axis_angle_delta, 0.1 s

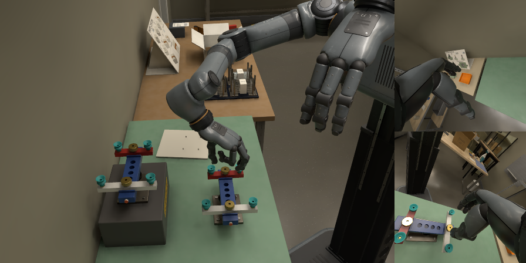R 544 -97 236, -1 1 -100, -63 78 1, 52, tips 17 13 123, 27 81 124, 6 81 124, -13 41 66. L 573 217 589, 0 0 -100, -95 -31 0, 96, tips 17 13 122, 29 -106 123, 6 -107 125, -18 -107 121. Base. Camera 982 519 875, -40 -71 -58, -85 52 -4

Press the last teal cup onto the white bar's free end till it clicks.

done
